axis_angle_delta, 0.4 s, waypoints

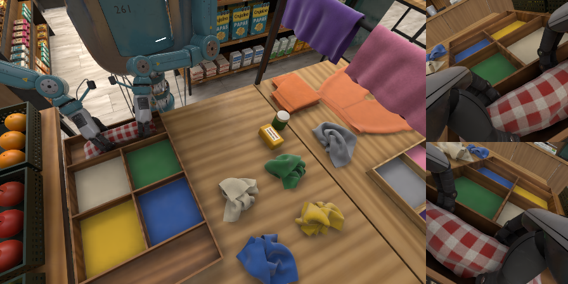R 335 -237 787, 0 29 -96, 100 0 0, 44, tips 15 12 124, 21 72 125, 4 70 126. L 338 -127 787, 0 -29 -96, -100 1 0, 42, tips 15 -9 124, 21 -67 126, 4 -65 126. Base. Camera 822 -80 1379, -47 26 -85, 42 91 4

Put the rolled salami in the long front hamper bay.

right position: 0.0 0.0 -0.4; rotation: -0.29 -0.88 0.38 0.1; gripper: 2.9; thumb: 0.2 2.6 -0.5; index: -0.1 -1.6 -0.4; middle: 0.0 -1.1 -0.4
left position: -0.1 -0.1 -0.4; rotation: 0.11 0.25 -0.96 0.3; gripper: 2.7; thumb: 0.1 -2.9 -0.4; index: -0.1 1.8 -0.6; middle: 0.1 1.0 -0.3
base: 0.0 0.0 0.0
